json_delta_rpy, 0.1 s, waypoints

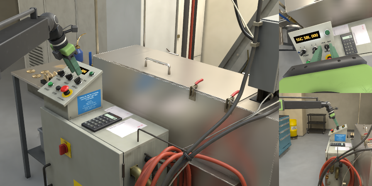R 224 981 1165, 30 36 -88, 71 -70 -4, 30. Camera 502 -502 1687, 0 92 -39, 100 1 1

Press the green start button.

{"arm": {"position": {"x": -0.4, "y": 0.7, "z": -0.2}}}
